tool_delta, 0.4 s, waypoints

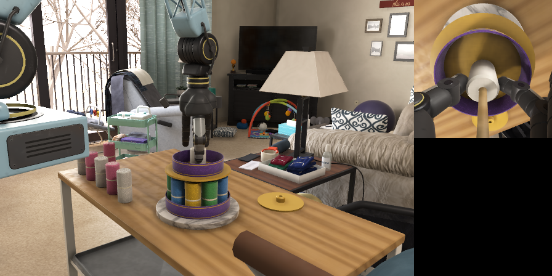R -22 291 1018, 1 100 0, -10 0 100, 38, tips 0 -32 175, 30 103 173, 0 29 178, -30 100 175. Camera 473, 0 24 97, 100 -1 0

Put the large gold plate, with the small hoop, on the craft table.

R501500486500500500485t500513496i500506496m500479493r500500500
